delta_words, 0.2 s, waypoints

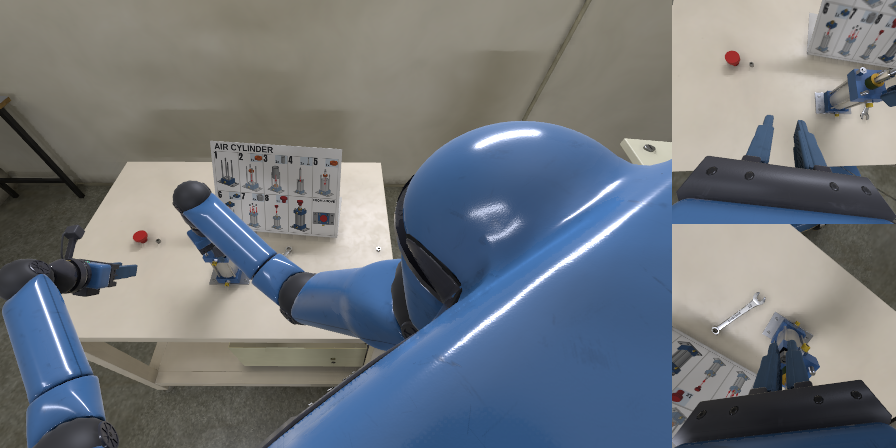R -302 707 449, 1 100 1, -74 1 -67, 12. L -521 670 380, 9 82 56, 99 0 -16, 30. Base. Head -48 52. Camera 876, 0 79 62, 100 0 0

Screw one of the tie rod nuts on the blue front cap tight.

R left 3 near 3 cw 29 close 12 L right 0 B500500500 E500500
